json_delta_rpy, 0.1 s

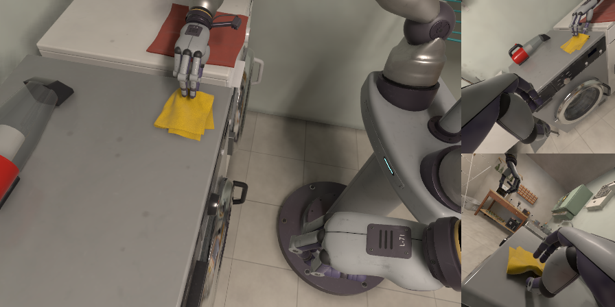R 625 -98 36, 15 51 -84, 24 81 53, 41, tips 17 23 137, 25 80 138, 5 80 137, -11 30 88. L 434 349 147, 0 0 -100, -93 37 0, 40, tips 17 -23 137, 25 -80 138, 6 -80 138, -11 -31 88. Camera 607 453 574, -9 -55 -83, -100 8 5

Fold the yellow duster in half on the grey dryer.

{}
